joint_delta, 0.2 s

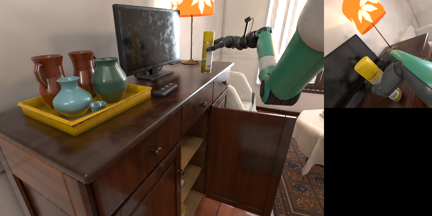R joints 75 39 80 63 -74 25, 507 -624 1205, 85 42 -31, 44 -90 0, 50, tips 21 21 153, 30 91 154, 5 92 155. Camera 179 407 1312, 49 -78 -39, -86 -51 -4

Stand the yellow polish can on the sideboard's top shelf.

R542475555518454512485t502526495i500483496m500490498
